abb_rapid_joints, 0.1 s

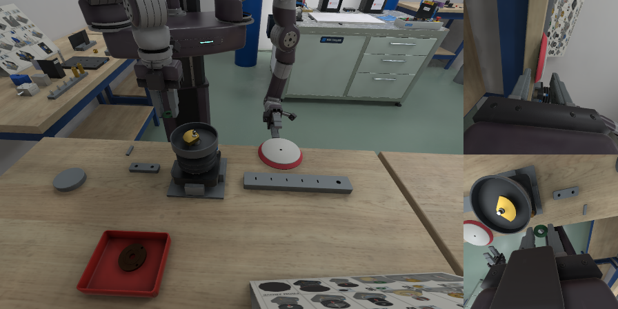R joints -21 10 45 105 -1 20 42, 341 -80 201, 0 -1 -100, -35 -94 1, 29. L joints 88 93 61 36 -108 -87 -99, 275 300 9, 94 -34 0, 0 0 100, 40. Torso joints 875. Base. Camera 851 -71 499, -69 23 -68, 30 95 2
T_ROB_R: MoveAbsJ [-21.1,9.7,45.5,104.9,-0.6,20.2,41.9], vmax, fine, tool0;
T_ROB_R: g_MoveTo 28.6;
T_ROB_L: MoveAbsJ [88.4,92.9,61.0,35.6,-108.2,-87.0,-98.9], vmax, fine, tool0;
T_ROB_L: g_MoveTo 40.2;
Set_torso [875.2];
Set_base [0.0,0.0,0.0];

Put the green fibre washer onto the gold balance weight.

T_ROB_R: MoveAbsJ [-22.8,14.8,42.6,98.2,-0.1,24.5,43.2], vmax, fine, tool0;
T_ROB_R: g_MoveTo 23.4;
Set_base [0.3,0.0,0.0];
